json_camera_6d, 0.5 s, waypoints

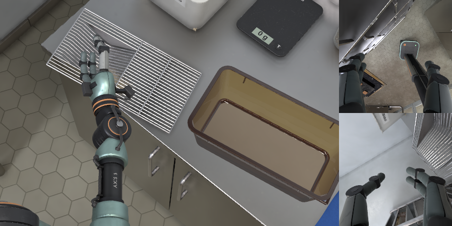R -184 -152 1326, -24 -85 47, -43 53 73, 46, tips 0 -32 146, 12 31 147, -12 31 147. L -808 37 892, -3 41 91, 100 -6 6, 126, tips 0 75 145, 12 -74 147, -12 -74 147. Camera 1348, 3 -40 -91
{"right": {"position": [-0.184, -0.152, 1.326], "rotation": [0.871, 0.023, 0.491, -0.427, 0.529, 0.734], "gripper": 0.046, "thumb": [0.000, -0.032, 0.146], "index": [0.012, 0.031, 0.147], "middle": [-0.012, 0.031, 0.147]}, "left": {"position": [-0.808, 0.037, 0.892], "rotation": [-0.082, -0.912, 0.402, 0.996, -0.063, 0.060], "gripper": 0.126, "thumb": [0.000, 0.075, 0.145], "index": [0.012, -0.074, 0.147], "middle": [-0.012, -0.074, 0.147]}}

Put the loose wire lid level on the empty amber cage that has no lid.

{"right": {"position": [-0.183, -0.147, 1.360], "rotation": [0.904, 0.416, 0.093, -0.341, 0.574, 0.744], "gripper": 0.046, "thumb": [0.000, -0.032, 0.146], "index": [0.012, 0.031, 0.147], "middle": [-0.012, 0.031, 0.147]}, "left": {"position": [-0.808, 0.037, 0.893], "rotation": [-0.082, -0.912, 0.401, 0.996, -0.063, 0.059], "gripper": 0.126, "thumb": [0.000, 0.075, 0.145], "index": [0.012, -0.074, 0.147], "middle": [-0.012, -0.074, 0.147]}}
